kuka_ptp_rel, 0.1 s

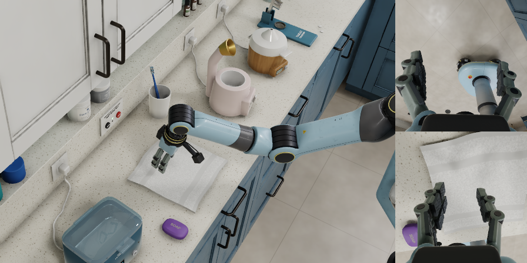R joints 54 18 61 -1 -106 36, 624 -451 87, 9 -22 -97, -76 -65 8, 50. L joints 48 0 55 0 -101 0, 616 241 -24, 0 0 -100, 0 -100 0, 104. Torso joints 446. Camera 965 681 1430, -25 -65 -71, -96 27 9

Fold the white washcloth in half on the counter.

R: PTP_REL {A1 1.27, A2 -0.79, A3 -3.26, A4 2.44, A5 0.22, A6 -0.49}
